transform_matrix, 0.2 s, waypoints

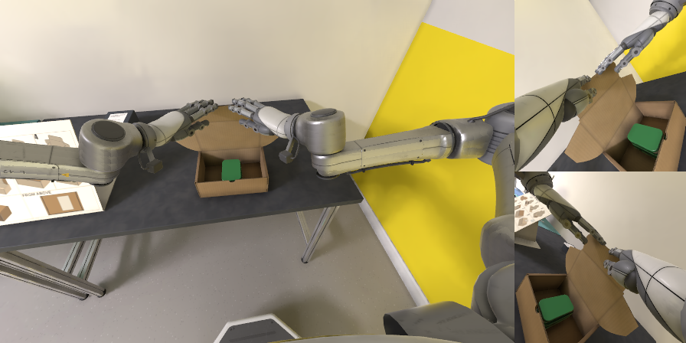R 593 -74 1077, 40 28 -87, 71 51 49, 42, tips 30 104 102, 30 155 104, 5 169 106, -19 159 102. L 603 88 1077, 38 -31 -87, -66 57 -49, 42, tips 31 -105 101, 30 -158 100, 5 -168 107, -19 -158 104. Base. Camera 130 -12 1454, 66 -10 -74, -15 -99 0
right matrix: -0.580 0.710 0.400 0.593 0.815 0.509 0.277 -0.074 -0.008 0.486 -0.874 1.077; gripper: 0.042; thumb: 0.030 0.104 0.102; index: 0.030 0.155 0.104; middle: 0.005 0.169 0.106; ring: -0.019 0.159 0.102
left matrix: -0.648 -0.661 0.378 0.603 -0.761 0.568 -0.312 0.088 -0.008 -0.490 -0.872 1.077; gripper: 0.042; thumb: 0.031 -0.105 0.101; index: 0.030 -0.158 0.100; middle: 0.005 -0.168 0.107; ring: -0.019 -0.158 0.104
base: 0.000 0.000 0.000

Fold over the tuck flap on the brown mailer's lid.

right matrix: -0.579 0.707 0.407 0.583 0.815 0.506 0.281 -0.073 -0.007 0.494 -0.869 1.042; gripper: 0.040; thumb: 0.031 0.104 0.101; index: 0.029 0.155 0.104; middle: 0.005 0.165 0.111; ring: -0.019 0.156 0.106
left matrix: -0.647 -0.662 0.379 0.591 -0.763 0.560 -0.323 0.087 0.002 -0.498 -0.867 1.043; gripper: 0.038; thumb: 0.030 -0.105 0.101; index: 0.029 -0.154 0.106; middle: 0.005 -0.165 0.111; ring: -0.019 -0.156 0.106
